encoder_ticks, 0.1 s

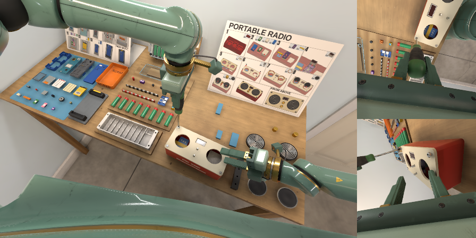R joints 52 60 -105 113 -144 -10 -78, 320 -109 104, 27 87 -42, -13 -40 -91, 49. L joints 100 22 -106 103 119 -90 6, 419 66 239, 0 1 -100, -98 18 0, 28. Torso joints 415. Base. Camera 108 12 637, 52 9 -85, 17 -99 0
2636,2732,857,3339,409,1930,1161,49,3186,2301,838,3224,3403,1023,2116,28,415,0,0,2048

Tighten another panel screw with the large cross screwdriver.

2639,2732,854,3338,410,1934,1163,50,3154,2308,874,3222,3391,992,1826,19,413,0,0,2048
